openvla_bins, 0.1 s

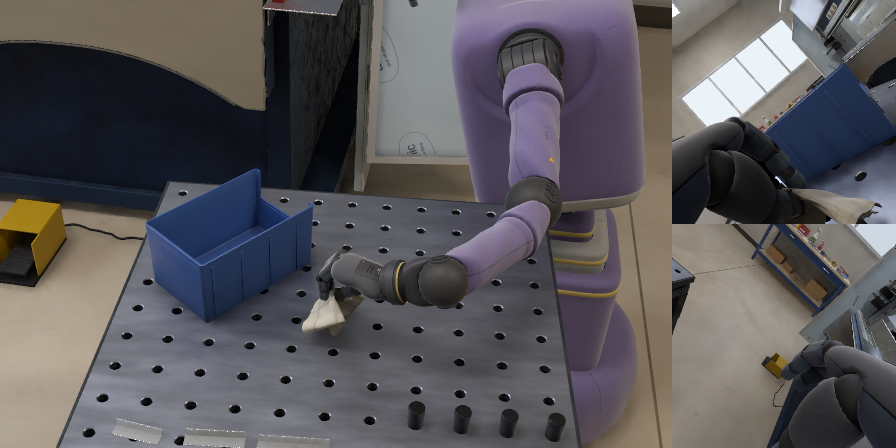R 109 -462 1882, -2 80 61, -98 -12 13, 83, tips 17 -11 104, 26 92 107, 7 92 107. L -8 103 1413, -52 53 67, 77 64 9, 0, tips 16 -29 107, 26 -44 108, 7 -44 108. Camera 1815, 2 -80 -60

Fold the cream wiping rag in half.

128 128 128 128 128 128 255 128 128 128 128 128 128 128 128 128 133 135 131 129 127 129 0 128 128 128 128 128 128 128 128 128
